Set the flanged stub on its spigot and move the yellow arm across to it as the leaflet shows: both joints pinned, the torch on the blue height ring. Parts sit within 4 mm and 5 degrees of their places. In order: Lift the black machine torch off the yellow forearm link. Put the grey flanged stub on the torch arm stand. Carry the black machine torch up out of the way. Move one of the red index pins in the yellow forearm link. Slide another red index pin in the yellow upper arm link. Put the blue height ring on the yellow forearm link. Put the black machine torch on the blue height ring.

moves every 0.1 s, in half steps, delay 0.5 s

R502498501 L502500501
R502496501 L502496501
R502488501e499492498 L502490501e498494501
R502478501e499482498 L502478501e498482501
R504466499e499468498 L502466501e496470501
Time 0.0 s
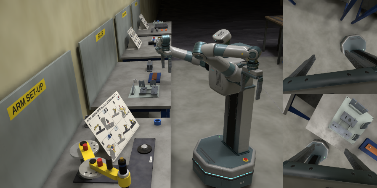C524 R539689792501600500467500595128e537660867 L655681628500600500467500595128e590619680

R504454499e499458498 L504456501e496460499
R504444499e499448498 L502446499e498452501
R502434501e499442496 L502436499e499446502
R502434501e499442496 L502434499e499446502
R502438501e499444496 L502438501e498448501
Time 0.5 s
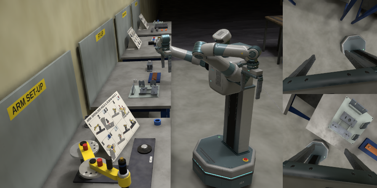C524 R539687792501600500467500595128e537657867 L655679628500600500467500595128e590616680

R502442501e499448498 L502442501e498448501
R502444501e499448498 L502444501e498448501
R502442501e499448498 L504444501e498448501
R502446499e499448498 L504446501e496450499
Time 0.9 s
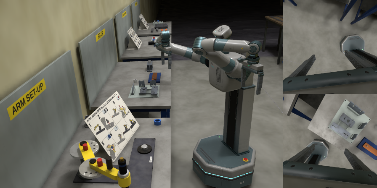C524 R539679792501600500467500595128e537650867 L655671628500600500467500595128e590610680

R502444499e499446498 L504446501e496450499
R502442499e499446498 L502444499e496448501
R502440501e499446498 L502442499e498448501
R504442501e499448498 L502444499e498448501
